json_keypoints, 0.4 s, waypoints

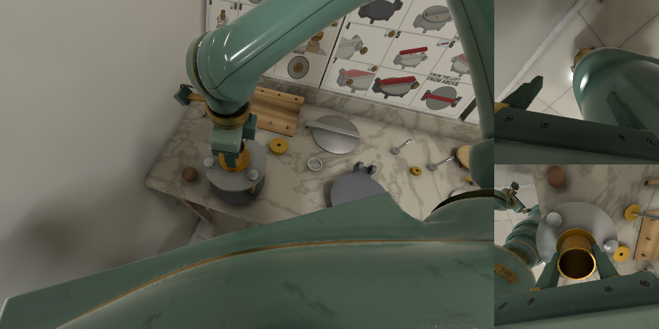R 337 -42 987, 0 0 -100, 91 -41 0, 51. L 119 235 468, 0 0 -100, 0 -100 0, 110. Base. Head -15 64. Camera 127 -16 1351, 42 -11 -90, -26 -97 0
{"right": {"points": [337.6, -42.5, 1107.0, 304.9, -28.0, 987.1, 369.9, -57.0, 986.9]}, "left": {"points": [118.7, 234.7, 588.2, 118.6, 169.7, 468.2, 118.5, 299.7, 468.2]}, "base": [0.0, 0.0, 0.000], "head": [-0.261, 1.116]}

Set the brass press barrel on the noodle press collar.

{"right": {"points": [337.6, -42.4, 1103.2, 308.6, -29.4, 983.3, 366.4, -55.2, 983.2]}, "left": {"points": [118.6, 234.7, 588.2, 118.5, 169.7, 468.2, 118.4, 299.7, 468.2]}, "base": [0.2, -0.1, 0.000], "head": [-0.261, 1.114]}
